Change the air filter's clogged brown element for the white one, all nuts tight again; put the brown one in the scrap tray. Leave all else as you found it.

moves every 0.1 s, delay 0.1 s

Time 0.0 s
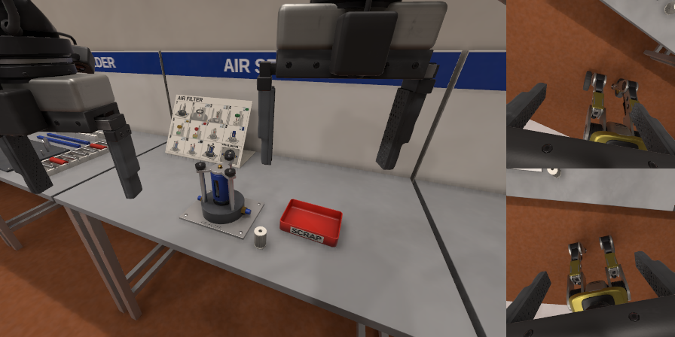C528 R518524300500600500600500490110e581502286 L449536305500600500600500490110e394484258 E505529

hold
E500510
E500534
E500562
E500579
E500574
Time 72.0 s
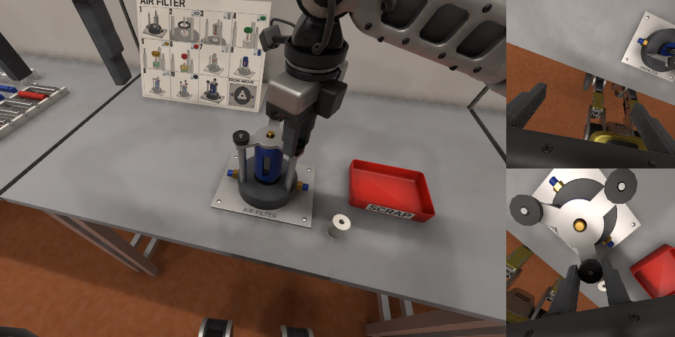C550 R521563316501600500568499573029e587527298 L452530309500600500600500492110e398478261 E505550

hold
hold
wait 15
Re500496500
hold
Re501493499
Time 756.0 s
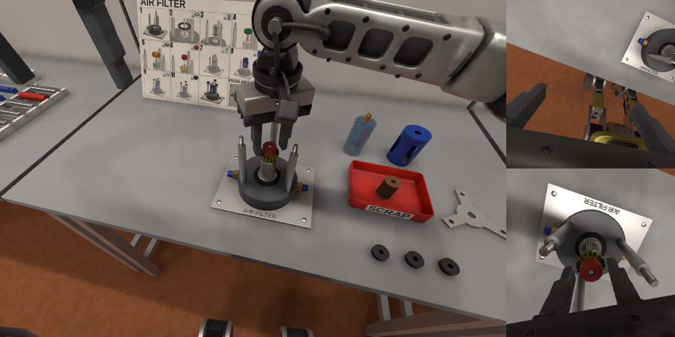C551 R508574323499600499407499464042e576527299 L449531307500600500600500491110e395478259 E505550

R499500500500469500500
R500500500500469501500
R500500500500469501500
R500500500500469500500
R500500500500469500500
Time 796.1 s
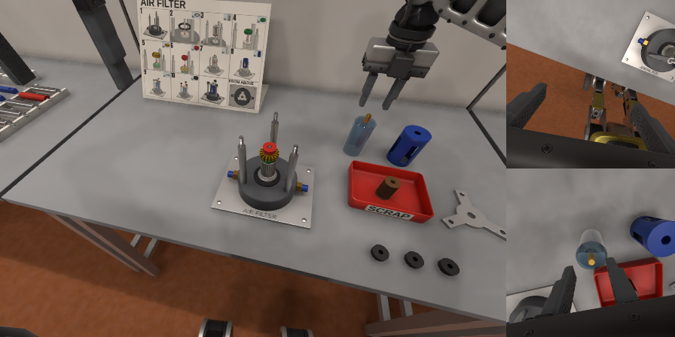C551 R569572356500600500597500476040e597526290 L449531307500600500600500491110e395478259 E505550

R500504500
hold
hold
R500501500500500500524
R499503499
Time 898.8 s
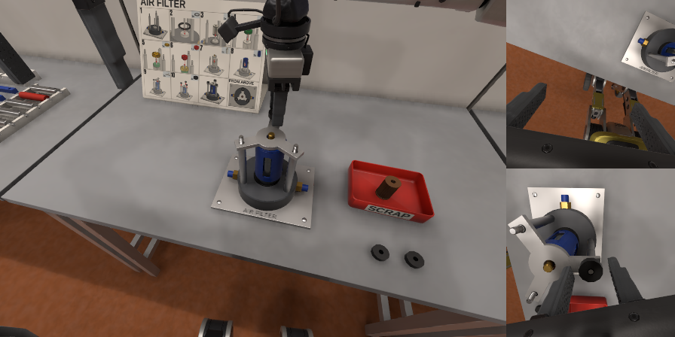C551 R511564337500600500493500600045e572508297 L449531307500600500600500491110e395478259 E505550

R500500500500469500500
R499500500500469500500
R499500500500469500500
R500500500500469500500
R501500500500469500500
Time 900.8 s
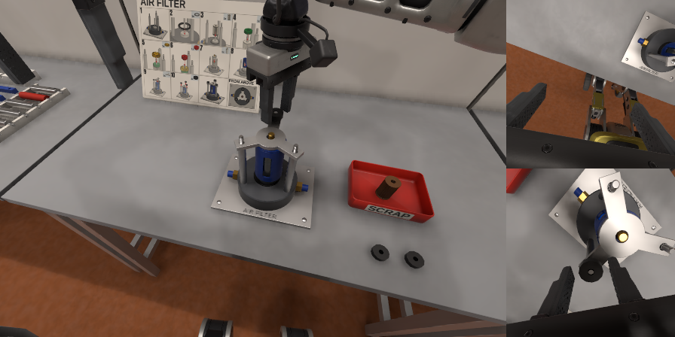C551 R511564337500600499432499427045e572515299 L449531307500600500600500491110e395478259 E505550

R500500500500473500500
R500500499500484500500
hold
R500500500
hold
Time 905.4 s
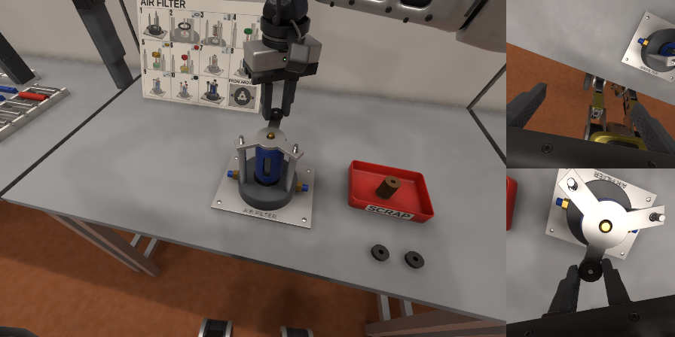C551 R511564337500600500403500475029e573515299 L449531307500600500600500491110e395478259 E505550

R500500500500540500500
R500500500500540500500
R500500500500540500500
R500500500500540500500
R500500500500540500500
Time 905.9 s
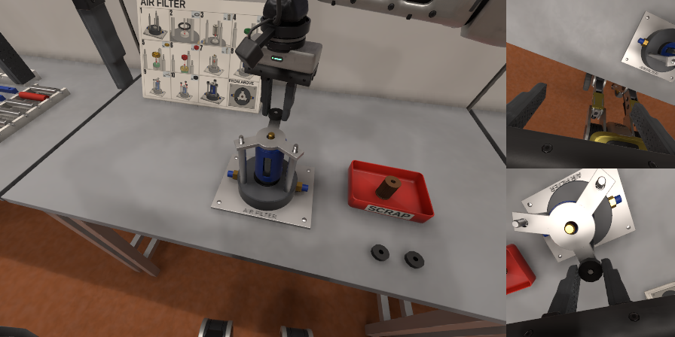C551 R511564337500600500412500547029e573513298 L449531307500600500600500491110e395478259 E505550

R500500500500540500500
R500500500500540500500
R500500500500540500500
R500500500500540500500
R500500500500541500500
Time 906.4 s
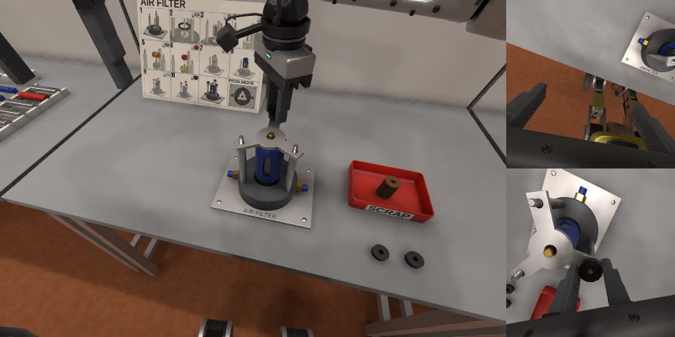C551 R511564337500600500467500595029e573511298 L449531307500600500600500491110e395478259 E505550

R500500500500541500500
R500500500500540500500
R500500500500534500500
R500500500500519500500
hold
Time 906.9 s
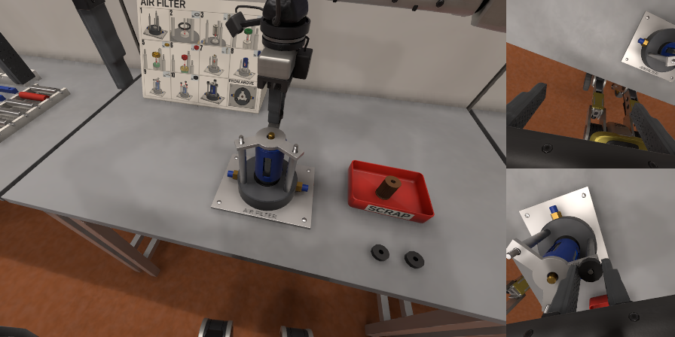C551 R512564337500600500534500594029e572509298 L449531307500600500600500491110e395478259 E505550

hold
R500500500500500500516
hold
hold
hold
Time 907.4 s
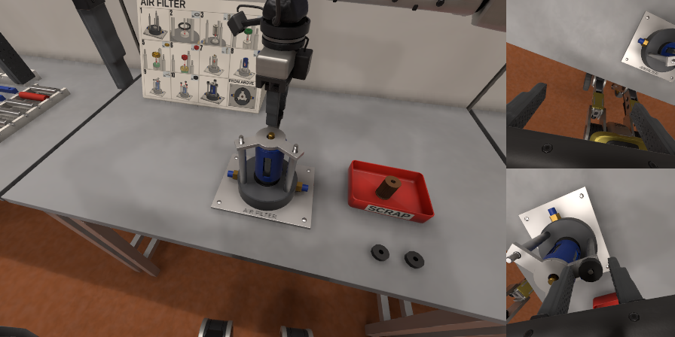C551 R511564337500600500536500593045e572509297 L449531307500600500600500491110e395478259 E505550

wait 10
R500500500500496500500
R500500500500485500500
R500500500500474500500
R500500500500469500500
R500500500500469500500
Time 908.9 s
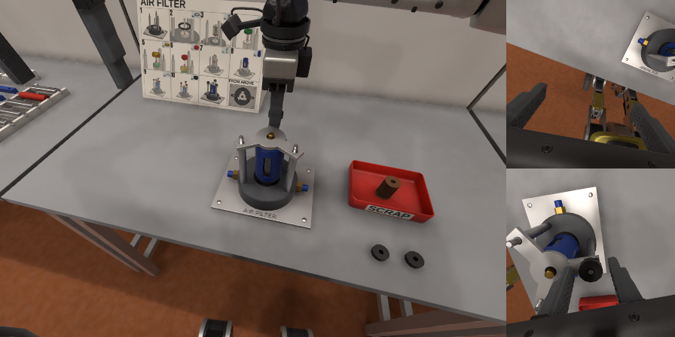C551 R511564337500600500510500600045e572510298 L449531307500600500600500491110e395478259 E505550

R500500500500469500500
R500500500500469500500
R500500500500469500500
R500500500500469500500
R500500500500469500500
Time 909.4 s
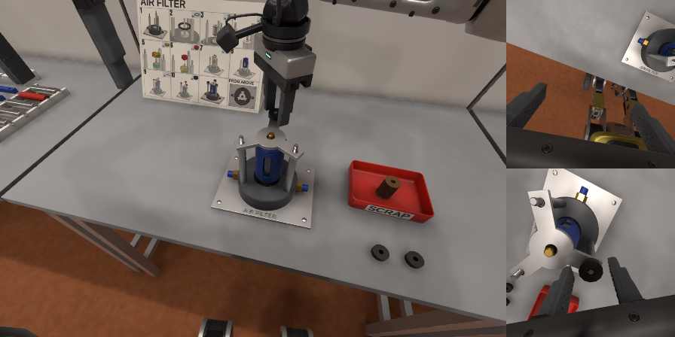C551 R511564337500600500453500588045e573512298 L449531307500600500600500491110e395478259 E505550

R500500500500469500500
R499500500500469500500
R499500500500469500500
R500500500500469500500
R501500500500469500500
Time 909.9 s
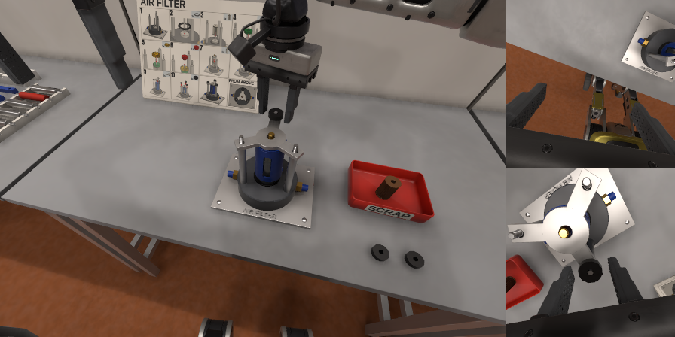C551 R511564337500600500412500548045e573513298 L449531307500600500600500491110e395478259 E505550

R501500500500469500500
R500500500500469500500
R499500500500469500500
R499500500500469500500
R500500501500469500500
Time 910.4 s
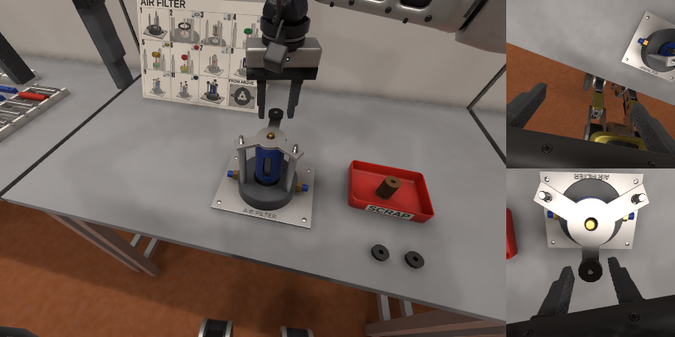C551 R511564337500600499400500492045e573515299 L449531307500600500600500491110e395478259 E505550

R500500501500469501500
R500500500500469501500
R501500499500469500500
R501500499500469500500
R500501500500469500500
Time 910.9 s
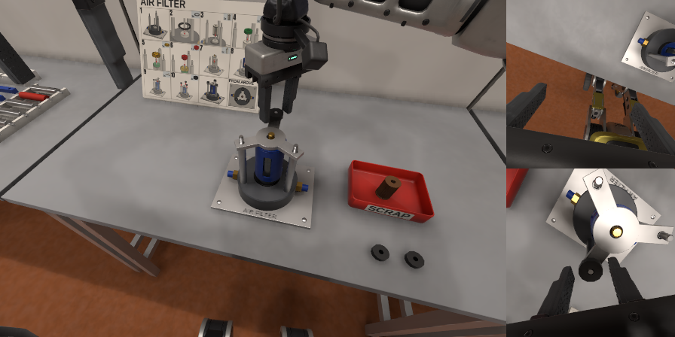C551 R511564337500600499421499439045e573516299 L449531307500600500600500491110e395478259 E505550

R500501500500469500500
R500500500500469500500
R500499500501472500500
R499500500501484500500
R499500500500495500500
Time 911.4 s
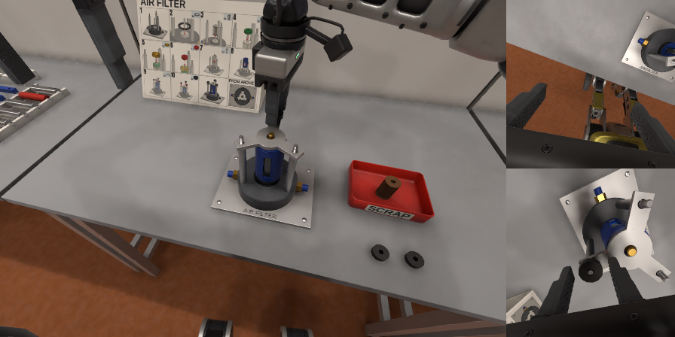C551 R511564337500600500463500407045e573517299 L449531307500600500600500491110e395478259 E505550

hold
hold
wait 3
R501500500500500500496
hold
R500500500500500500496
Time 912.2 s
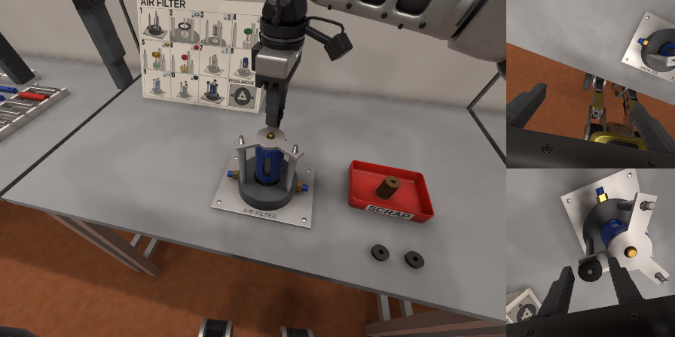C551 R511564337500600499465499406042e572517299 L449531307500600500600500491110e395478259 E505550

hold
R500500500500500500496
hold
R500500500500500500496
hold
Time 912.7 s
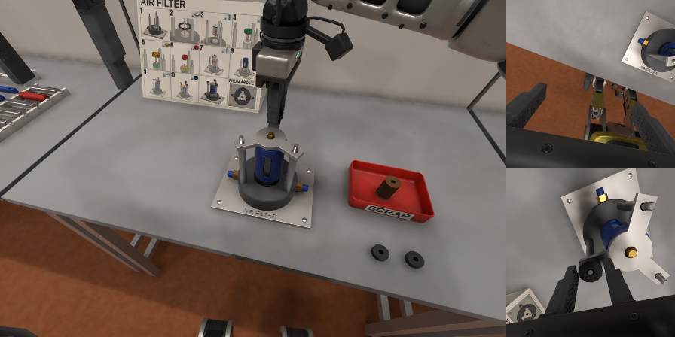C551 R511564337500600499465499406034e573517299 L449531307500600500600500491110e395478259 E505550

R500500500500500500496
hold
R500500500500500500496
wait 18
R500500500500505500500
R500500500500520500500
R500500500500534500500
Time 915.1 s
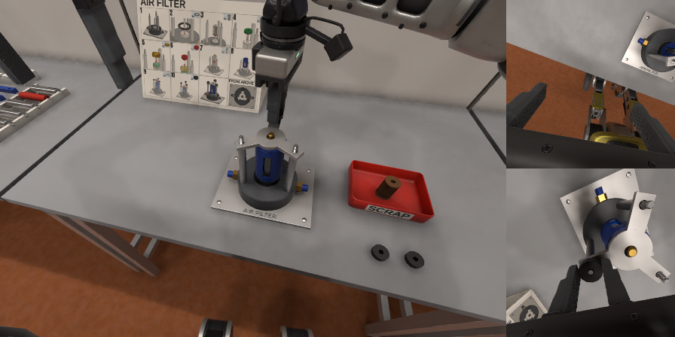C551 R511564337500600500459500409029e572517299 L449531307500600500600500491110e395478259 E505550

R500500500500540500500
R500500500500540500500
R500500500500540500500
R500500500500540500500
R500500500500540500500
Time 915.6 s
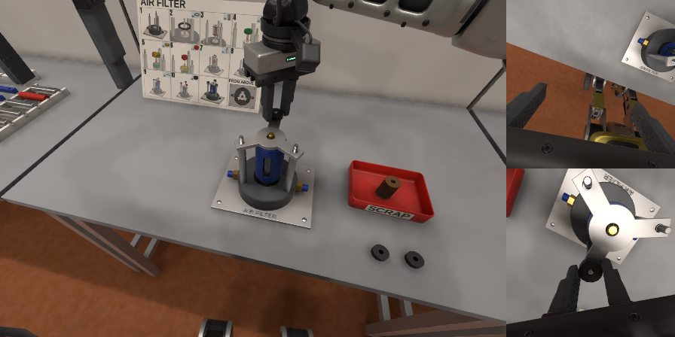C551 R511564337500600500409500460029e573516299 L449531307500600500600500491110e395478259 E505550

R500500500500540500500
R500500500500540500500
R500500500500540500500
R500500500500540500500
R500500500500541500500
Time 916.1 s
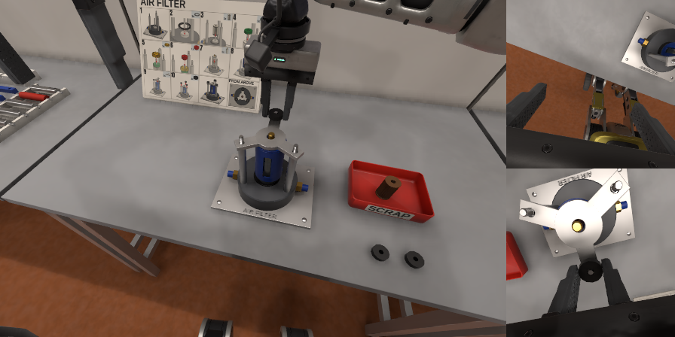C551 R511564337500600500405500532029e573515299 L449531307500600500600500491110e395478259 E505550

R500500500500541500500
R500500500500540500500
R500500500500540500500
R500500500500540500500
R500500500500540500500
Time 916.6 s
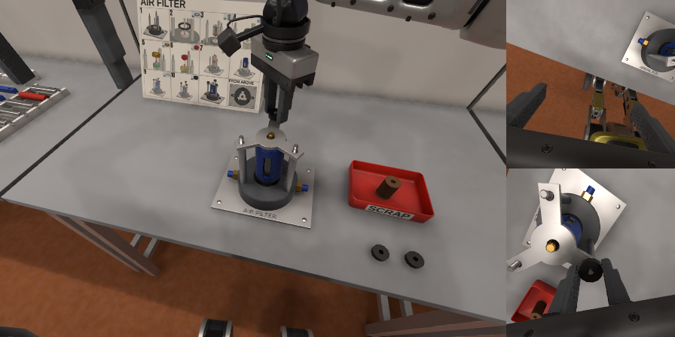C551 R511564337500600500447500584029e573514298 L449531307500600500600500491110e395478259 E505550

R500500500500540500500
R500500500500540500500
R500500500500540500500
R500500500500535500500
R500500500500521500500
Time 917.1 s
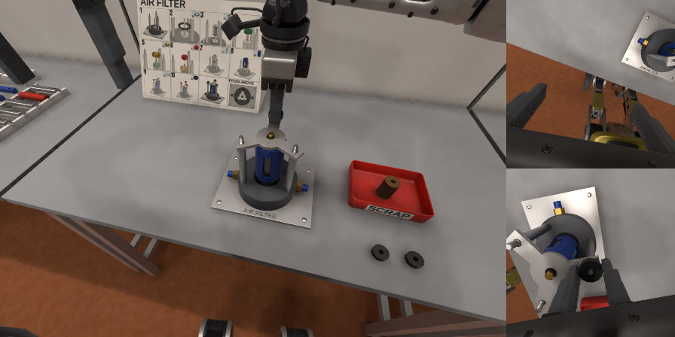C551 R511564337500600500524500597029e572512298 L449531307500600500600500491110e395478259 E505550

hold
hold
R500500500500500500516
hold
hold
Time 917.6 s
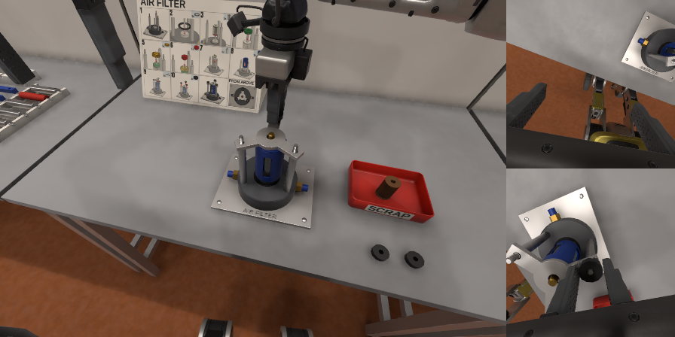C551 R511564337500600500536500593045e572511298 L449531307500600500600500491110e395478259 E505550

hold
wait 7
R500500500500500500496
hold
R500500500500500500496
hold
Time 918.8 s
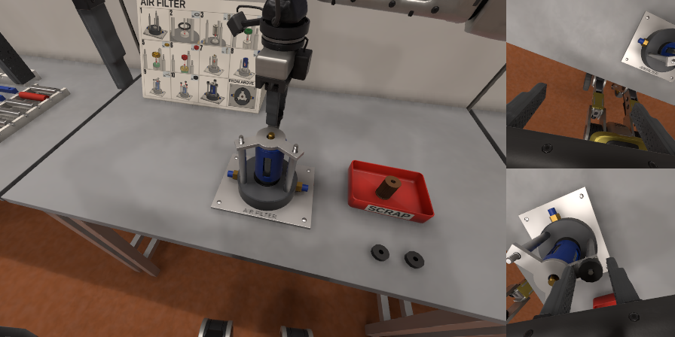C551 R511564337500600500536500593041e572511298 L449531307500600500600500491110e395478259 E505550

R500500500500500500496
hold
R500500500500500500496
hold
R500500500500500500496
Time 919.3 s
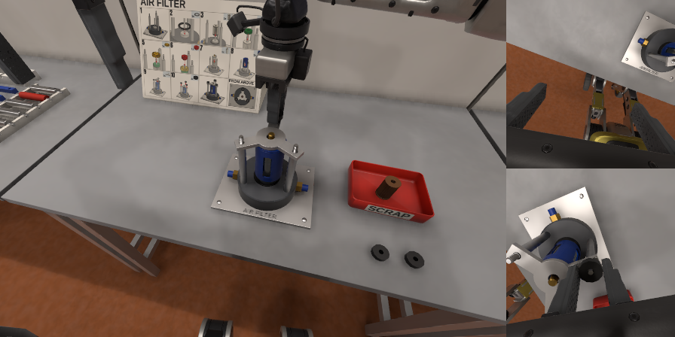C551 R511564337500600500536500593029e572511298 L449531307500600500600500491110e395478259 E505550

hold
R500500500500500500496
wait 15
R500500500500500500516
hold
hold
hold
hold
hold
hold
hold
hold
hold
hold
hold
hold
hold
R500500500500496500500
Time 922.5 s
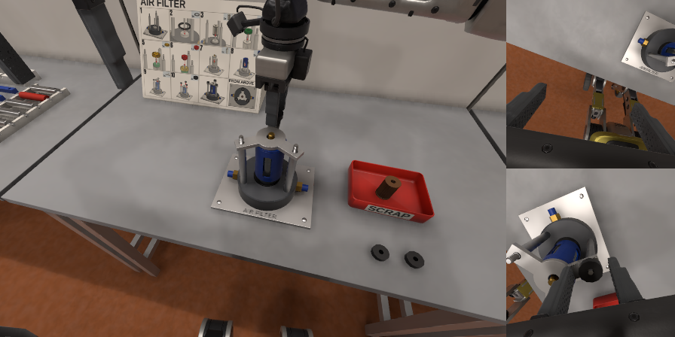C551 R511564337500600500536500593045e572511298 L449531307500600500600500491110e395478259 E505550

R500500500500485500500
R500500500500474500500
R500500500500469500500
R500500500500469500500
R500500500500469500500
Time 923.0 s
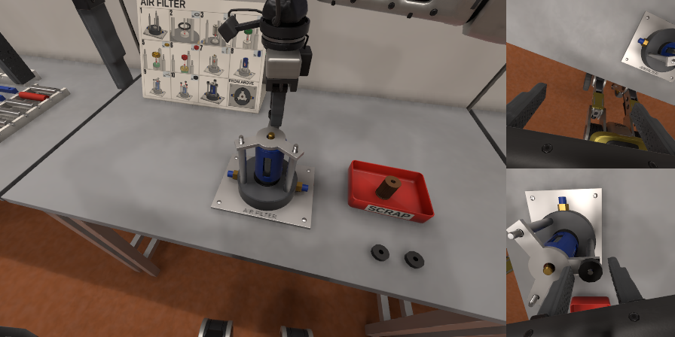C551 R511564337500600501498499600045e573512298 L449531307500600500600500491110e395478259 E505550

R500500500500469500500
R500500500500469499500
R500500500500469499500
R500500500500469500500
R501500500500469500500
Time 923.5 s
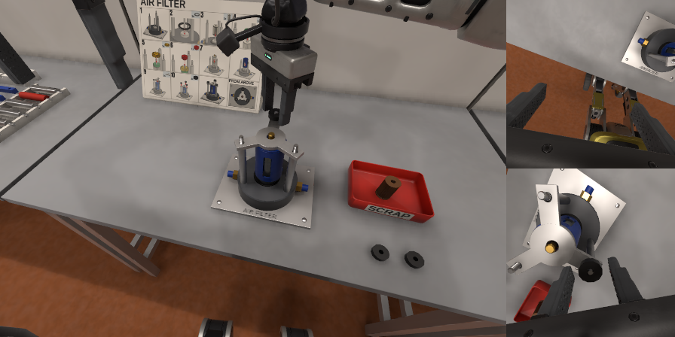C551 R511564337500600500444500583045e572514299 L449531307500600500600500491110e395478259 E505550

R501500500500469500500
R500500500500469500500
R499501500500469500500
R500501500500469500500
R500500500500469500500
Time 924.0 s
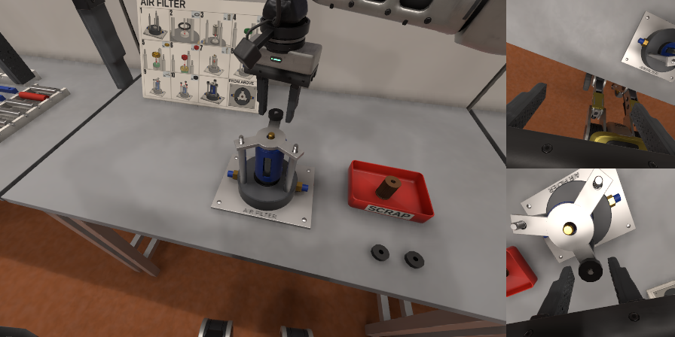C551 R511564337500600500408500538045e573515299 L449531307500600500600500491110e395478259 E505550

R500499500500469500500
R499500500500469500500
R499500500500469500500
R500500500500469500500
R500500500500469500500
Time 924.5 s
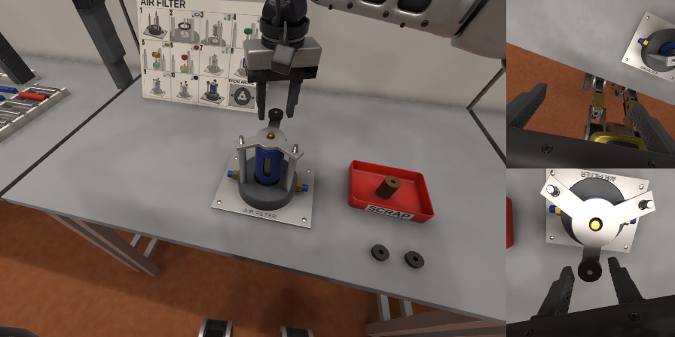C551 R511564337500600500401500487045e573516299 L449531307500600500600500491110e395478259 E505550

R500500500500469500500
R500500500500469500500
R501500500500469500500
R501500500500469500500
R500500500500469500500
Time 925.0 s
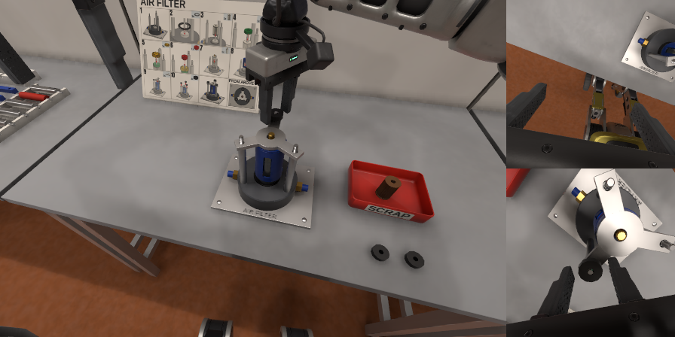C551 R511564337500600500428500430045e573518299 L449531307500600500600500491110e395478259 E505550

R499500500500469500500
R499500500500473500500
R500500500500484500500
hold
hold
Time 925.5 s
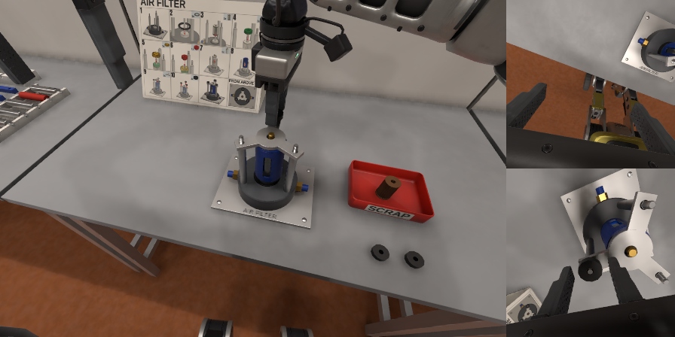C551 R511564337500600500464500407045e572518299 L449531307500600500600500491110e395478259 E505550

hold
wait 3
R500500500500500500496
hold
R500500500500500500496
hold
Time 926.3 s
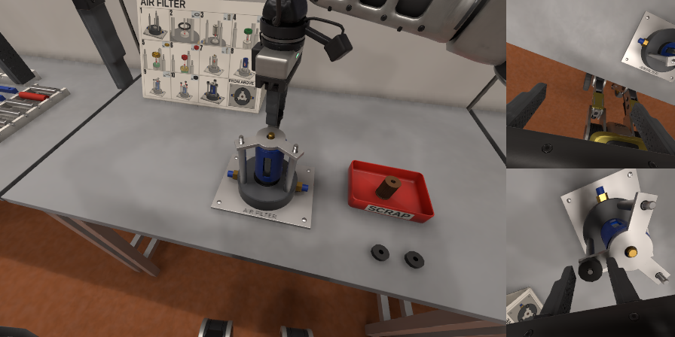C551 R511564337500600500464500407038e573518299 L449531307500600500600500491110e395478259 E505550

R500500500500500500496
hold
R500500500500500500496
hold
R500500499500500500496
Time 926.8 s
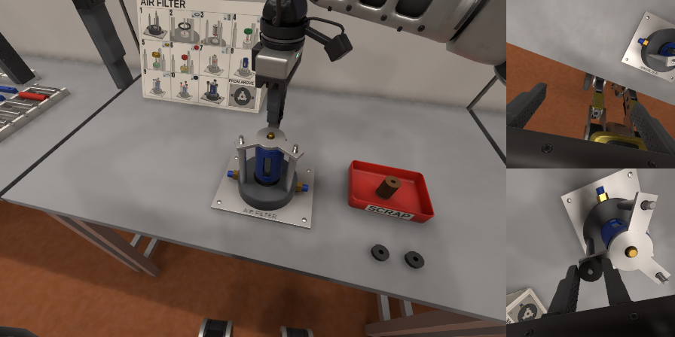C551 R511564337500600500464500407030e573518299 L449531307500600500600500491110e395478259 E505550

hold
R500500500500500500496
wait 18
R500500500500502500500
R500500500500508500500
R500500500500513500500
R500500500500515500500
R500500500500516500500
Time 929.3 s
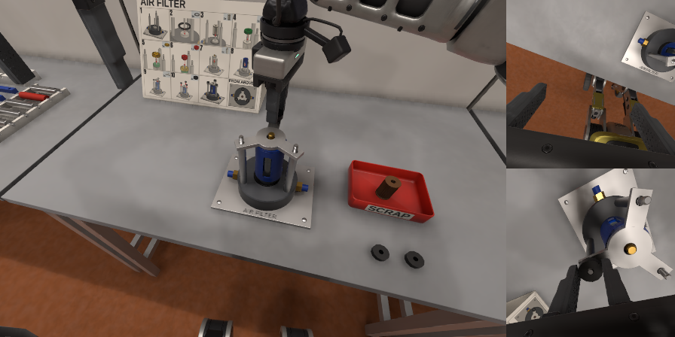C551 R511564337500600500455500411029e573518299 L449531307500600500600500491110e395478259 E505550

R500500500500516500500
R500500499500515500500
R500500499500515500500
R500500499500515500500
R500500500500516500500
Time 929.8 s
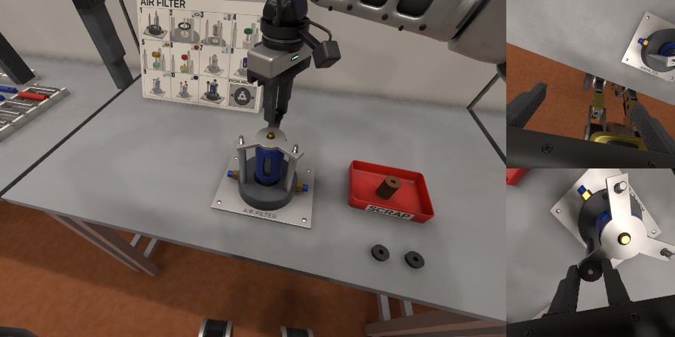C551 R511564337500600500431500428029e573518299 L449531307500600500600500491110e395478259 E505550

R500500500500516500500
R500500500500515500500
R500500500500515500500
R500500500500515500500
R500500500500516500500
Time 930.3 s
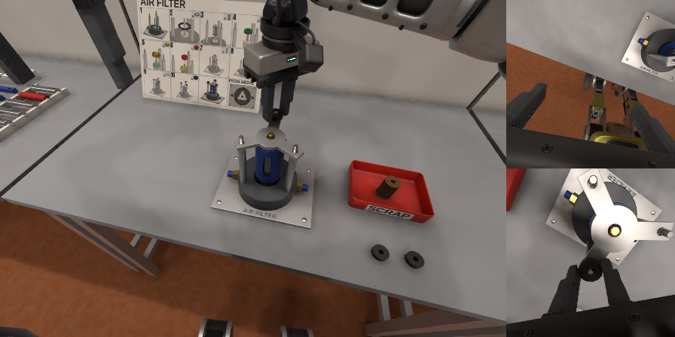C551 R511564337500600500413500450029e573518299 L449531307500600500600500491110e395478259 E505550

R500500500500516500500
R500500500500515500500
R500500500500515500500
R500500500500514500500
R500500500500508500500
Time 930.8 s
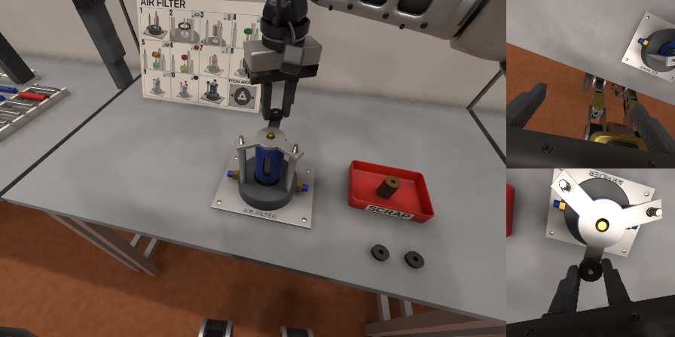C551 R511564337500600500403500477029e573517299 L449531307500600500600500491110e395478259 E505550

hold
hold
R500500500500505500500
R500500500500519500500
R500500500500532500500
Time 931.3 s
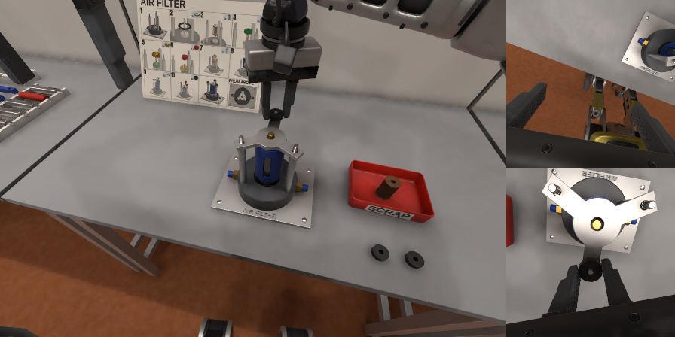C551 R511564337500600500401500487029e573517299 L449531307500600500600500491110e395478259 E505550

R500500500500538500500
R500500500500539500500
R500500500500539500500
R500500500500539500500
R500500500500539500500
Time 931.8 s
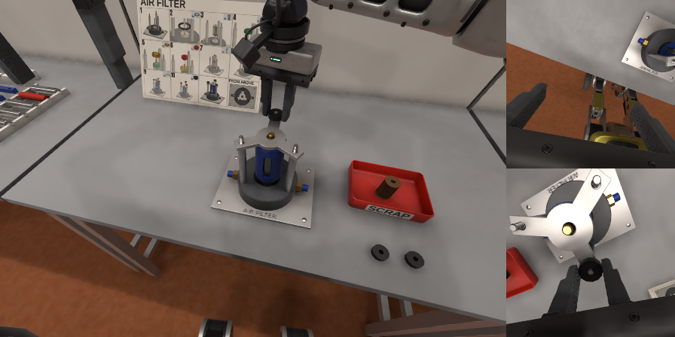C551 R511564337500600500414500551029e573516299 L449531307500600500600500491110e395478259 E505550

R500500500500539500500
R500500500500539501500
R500500500500539501500
R500500500500539500500
R500500500500534500500
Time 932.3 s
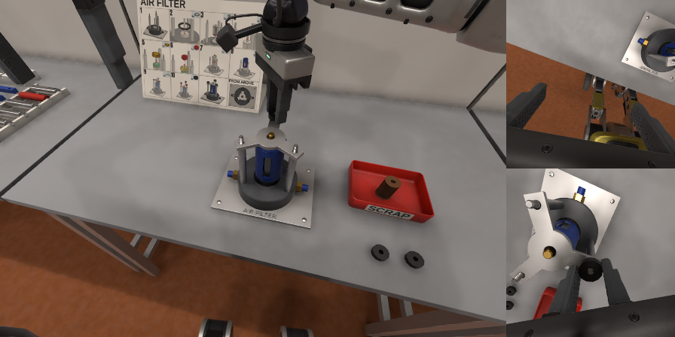C551 R512564337500600500470500595029e573515299 L449531307500600500600500491110e395478259 E505550

R500500500500520500500
hold
hold
R500500500500500500516
hold
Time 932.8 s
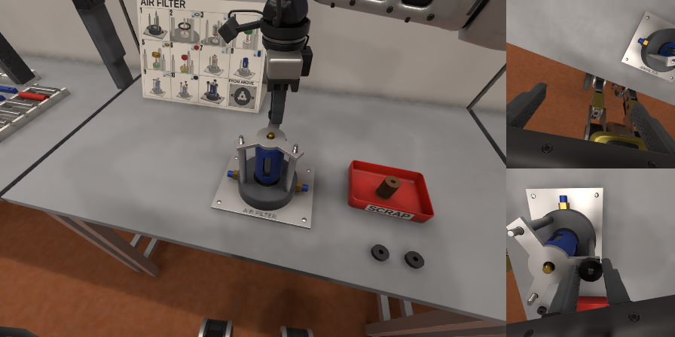C551 R512564337500600500502500600029e573514299 L449531307500600500600500491110e395478259 E505550

hold
hold
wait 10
R500500500500496500500
R500500500500485500500
R500500500500474500500
